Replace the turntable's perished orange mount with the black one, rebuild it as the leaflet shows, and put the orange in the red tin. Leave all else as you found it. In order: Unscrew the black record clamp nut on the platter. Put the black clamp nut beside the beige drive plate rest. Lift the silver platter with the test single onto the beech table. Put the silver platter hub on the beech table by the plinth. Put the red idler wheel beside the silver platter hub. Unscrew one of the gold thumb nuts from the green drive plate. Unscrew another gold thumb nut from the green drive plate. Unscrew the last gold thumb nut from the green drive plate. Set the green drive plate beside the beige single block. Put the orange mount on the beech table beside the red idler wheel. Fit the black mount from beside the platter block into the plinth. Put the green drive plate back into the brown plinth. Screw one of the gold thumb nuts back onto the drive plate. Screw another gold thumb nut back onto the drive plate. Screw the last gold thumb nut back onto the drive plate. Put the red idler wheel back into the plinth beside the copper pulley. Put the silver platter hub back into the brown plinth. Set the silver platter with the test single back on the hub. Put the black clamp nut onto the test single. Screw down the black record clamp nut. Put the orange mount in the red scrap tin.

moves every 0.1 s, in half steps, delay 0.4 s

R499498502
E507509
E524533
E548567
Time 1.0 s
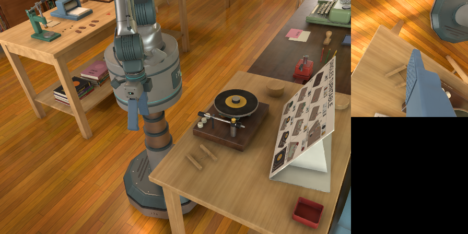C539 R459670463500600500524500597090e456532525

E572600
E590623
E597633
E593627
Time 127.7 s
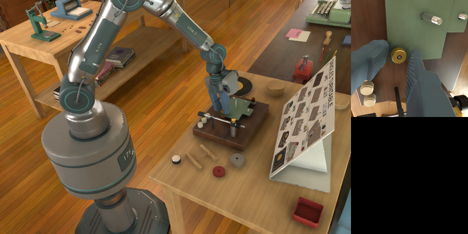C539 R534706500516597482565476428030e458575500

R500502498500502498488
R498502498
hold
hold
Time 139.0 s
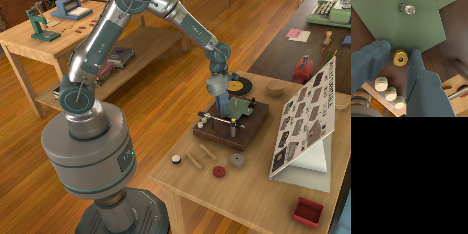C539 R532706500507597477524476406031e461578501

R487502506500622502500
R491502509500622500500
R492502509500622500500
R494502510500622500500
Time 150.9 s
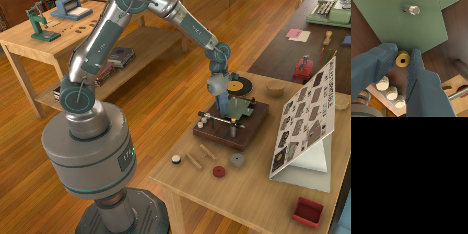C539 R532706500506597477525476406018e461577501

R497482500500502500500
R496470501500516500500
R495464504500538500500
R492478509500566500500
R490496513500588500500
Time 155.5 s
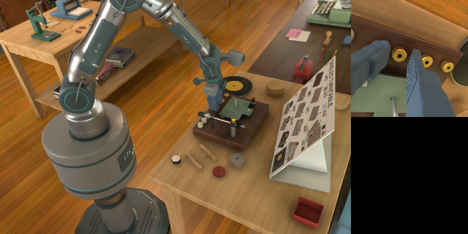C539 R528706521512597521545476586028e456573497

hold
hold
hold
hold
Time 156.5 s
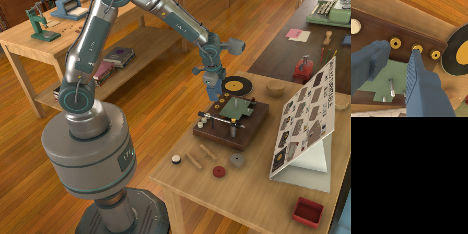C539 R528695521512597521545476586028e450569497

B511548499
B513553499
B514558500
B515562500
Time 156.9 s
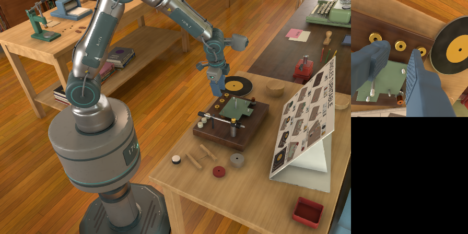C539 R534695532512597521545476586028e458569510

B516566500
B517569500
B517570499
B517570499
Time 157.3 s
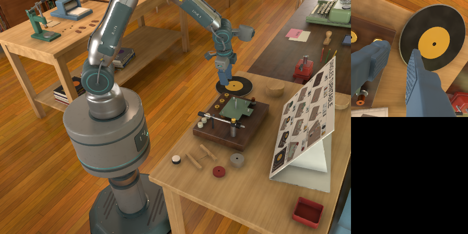C539 R545696554512597521545476586028e469569533

B517570500
B517570500
B516568500
B516564500
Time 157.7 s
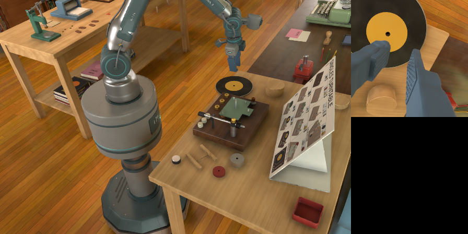C539 R559696581512597521546476586028e483569560

B515560499
B514555499
B512550500
B510544500
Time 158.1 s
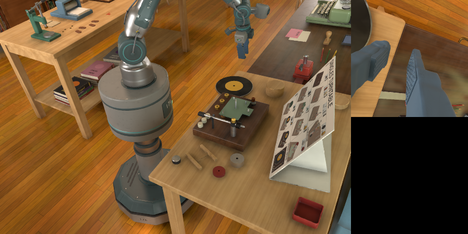C539 R572696604512597521546476586028e493569580

B509537500
B508530500
B506523500
B503515500
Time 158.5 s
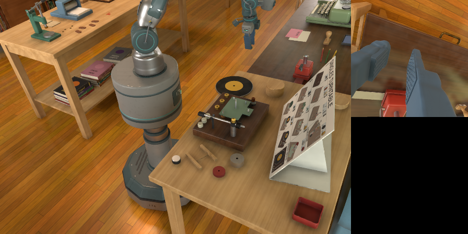C539 R583696626512597521546476586028e505569602

B501507500
hold
hold
hold
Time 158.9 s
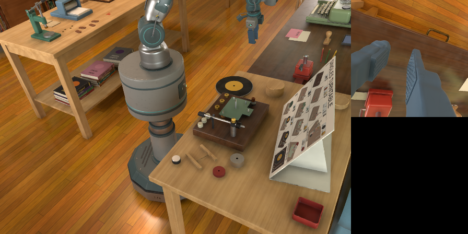C539 R590696638512597521546476586028e511569614

hold
R498498500
R498502498e502508500
R498508498e502512500
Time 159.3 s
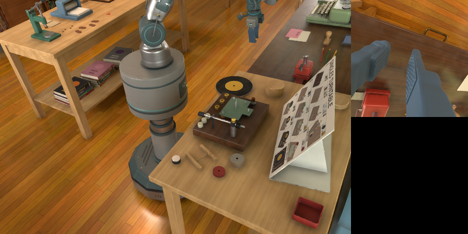C539 R590695640512597521546476586028e512569616

hold
hold
hold
hold
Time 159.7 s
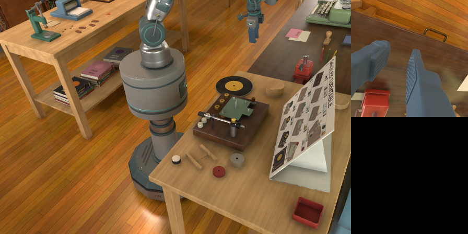C539 R590696640512597521546476586028e512570616

R490498465500522502527
R482500429498544504500
R474498401498560504500
R470498389498570504500
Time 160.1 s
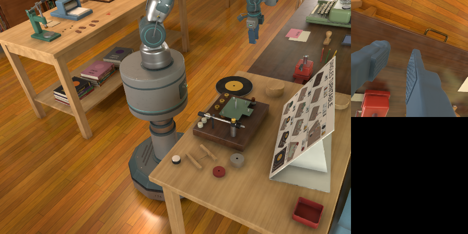C539 R590697640512597521546476586028e512571616

R469500382496574504500
R470500382495574505500
R468502382495574506500
R467500382496574506500
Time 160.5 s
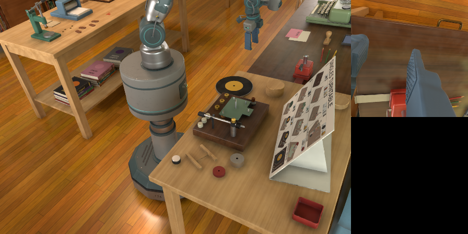C539 R587697624516598516572478565055e507567609

R465500382497574506500
R468500383497574507500
R469502383498574507500
R469502384499574507500
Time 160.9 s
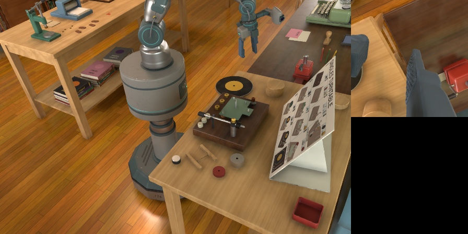C539 R581698603518598506595481525055e504566604

R468502384500574507500
R468500385500574507500
R469500385502574505500
R469502384502574505500
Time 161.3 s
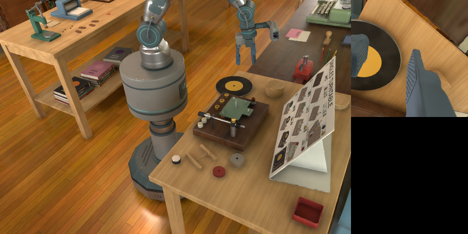C539 R574698575514599497593486465055e502566594

R468500384503576505500
R468498384503574505500
R468498387502574502500
R469500388502574502500
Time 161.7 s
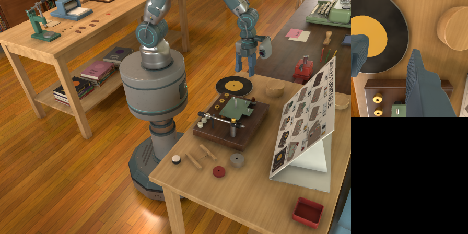C539 R568699553508600495566491426055e502568586

R470500388504574502500
R470500389504574501500
R470502394504570501500
R473504408503562501500
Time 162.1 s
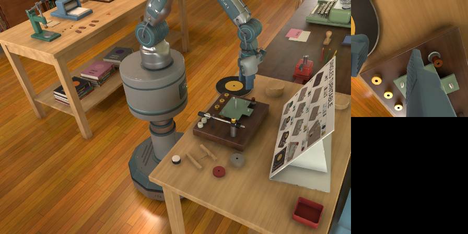C539 R561699526502600496511496401055e503573571

R483520440501542502500
R493532472500520500500
R498524492
hold
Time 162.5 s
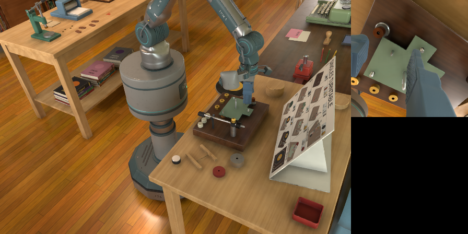C539 R556700505501600500464500407055e503578561

R497498504
hold
hold
hold
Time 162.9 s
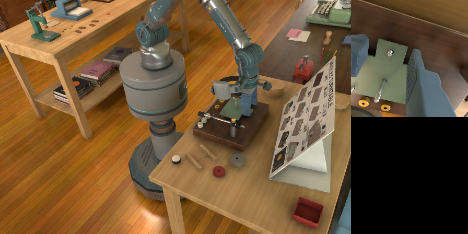C539 R554705496500600501446501416055e504584554

R500496504
R501498506
hold
hold
hold
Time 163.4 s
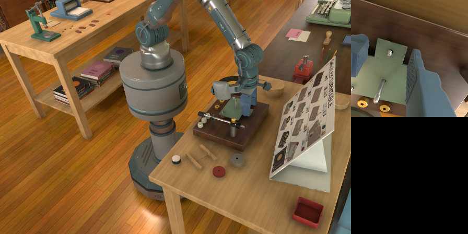C539 R554705496500600500446501416055e504583554

R500504500
R502514499498500501500
R501520502
R500520504500500500495
R501512504
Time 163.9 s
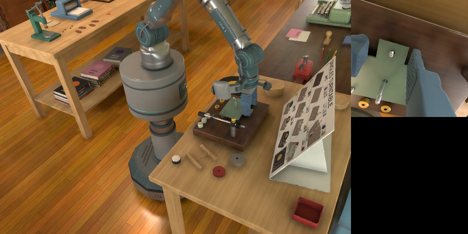C539 R554705496500600500446501416055e504583554

R502506506500500500480
R503500508
R500500504
hold
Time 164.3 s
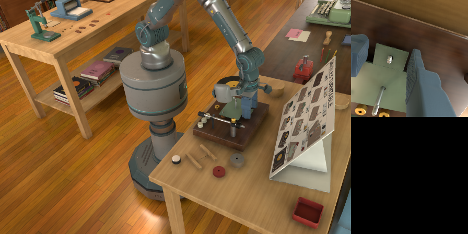C539 R555710496500600500446500416053e506586553

hold
R498474504500500500490
R498448504
R499432503
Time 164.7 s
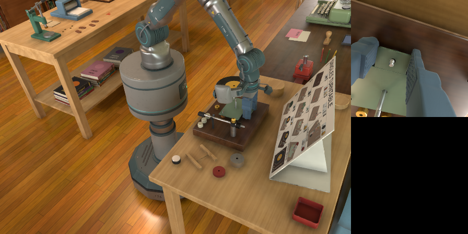C539 R555711497500600500446500416043e506586553

R500434504500498500500
R509444518500484500500
R521458537500466500500
R536478564500442500500
